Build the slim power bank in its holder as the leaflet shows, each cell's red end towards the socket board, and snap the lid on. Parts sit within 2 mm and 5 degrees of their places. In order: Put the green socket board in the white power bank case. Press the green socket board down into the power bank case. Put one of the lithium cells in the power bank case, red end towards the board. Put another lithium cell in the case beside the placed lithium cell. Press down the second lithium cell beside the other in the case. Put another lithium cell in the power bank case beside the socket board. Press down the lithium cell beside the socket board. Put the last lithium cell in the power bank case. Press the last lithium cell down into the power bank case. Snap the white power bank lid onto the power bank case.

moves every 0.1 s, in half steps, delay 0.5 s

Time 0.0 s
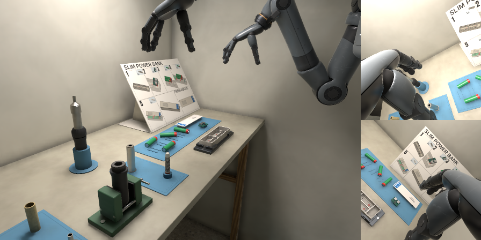C519 R560518476500600500406500535096t517487622i529606624m506607625r482607621e633540451 L495505416500600500594500466096t517513622i529394623m506393625r482393621e532462318

hold
B500500503
B500500509
B500500519
B500500530
L499500496 B500500539
R499500496 B500500546
L501500496 B500500552
B500500559
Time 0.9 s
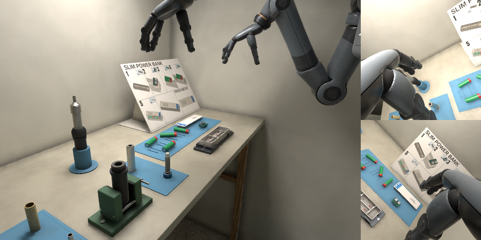C519 R558518475500600500405500532096t517487622i529606624m506607625r482607621e631540451 L494505413500600500595500468096t517513622i529394623m506393625r482393621e534462316

R500498500 B500500566
L500500498 B500500571
B500500575
R500500498 B500500578
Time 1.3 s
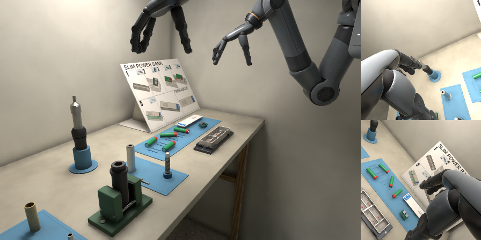C519 R545518462500600500402500519096t517487622i529606624m506607625r482607621e622540449 L491505391500600500598500482096t517513622i529394623m506393625r482393621e544462301

R500500498 L500498498 B500500580
B500500581
B500500580
B500500578
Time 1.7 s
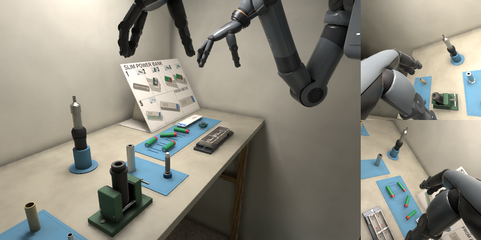C519 R530518439500600500400500498096t517487622i529606624m506607625r482607621e607540443 L492505359500600500600500503096t517513622i529394623m506393625r482393621e563462282

B500500576
B500500572
B500500568
B500500562
